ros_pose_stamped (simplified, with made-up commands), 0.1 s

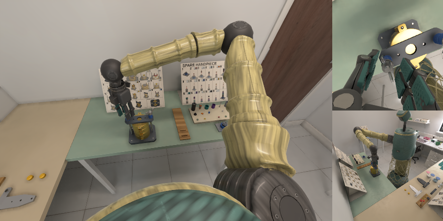R 622 -135 978, -1 -1 -100, -91 -41 1, 44. Base. Head -33 44. Camera 119 -46 1450, 60 -40 -70, -55 -83 0
pose: {position: {x: 0.6220, y: -0.1353, z: 0.9782}, orientation: {x: 0.840, y: -0.542, z: -0.001, w: 0.004}}
gripper: {position: 0.0436}
base: {forward: 0.0000, left: 0.0000, turn_left: 0.000}
head: {pan: -0.584, tilt: 0.768}

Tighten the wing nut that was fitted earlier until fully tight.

pose: {position: {x: 0.6219, y: -0.1344, z: 0.9969}, orientation: {x: 0.840, y: -0.543, z: -0.001, w: 0.004}}
gripper: {position: 0.0836}
base: {forward: -0.0001, left: 0.0000, turn_left: 0.000}
head: {pan: -0.581, tilt: 0.768}
